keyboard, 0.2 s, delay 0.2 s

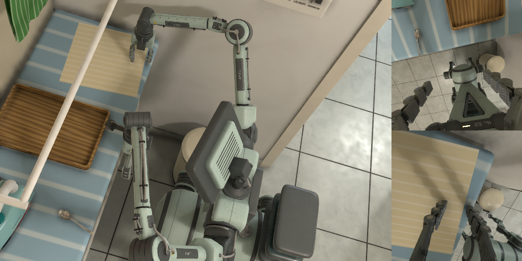R 48 1523 1131, -1 100 0, 99 1 -14, 50. L 38 1312 595, 0 100 0, 23 0 97, 116. Camera 2393, 16 87 47, 98 -18 0

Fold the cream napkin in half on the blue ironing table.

R> d8 f2 s7 e1 l1
